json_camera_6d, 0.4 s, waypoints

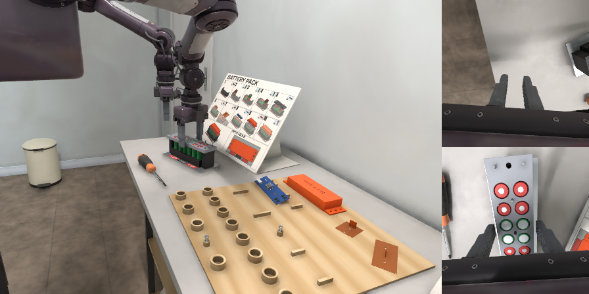R -100 -19 980, -5 94 33, 70 -21 69, 64. L -213 -120 1148, -4 94 34, 21 34 -92, 23. Base. Camera 389, 5 -94 -34
{"right": {"position": [-0.100, -0.019, 0.980], "rotation": [-0.715, -0.263, 0.648, 0.697, -0.207, 0.686], "gripper": 0.064}, "left": {"position": [-0.213, -0.120, 1.148], "rotation": [0.976, -0.031, 0.213, 0.211, 0.341, -0.916], "gripper": 0.023}, "base": [0.000, 0.000, 0.000]}

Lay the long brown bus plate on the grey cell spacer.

{"right": {"position": [-0.079, -0.045, 0.950], "rotation": [-0.669, -0.277, 0.690, 0.742, -0.192, 0.642], "gripper": 0.024}, "left": {"position": [-0.213, -0.120, 1.149], "rotation": [0.976, -0.031, 0.214, 0.211, 0.342, -0.916], "gripper": 0.023}, "base": [0.000, 0.000, 0.000]}
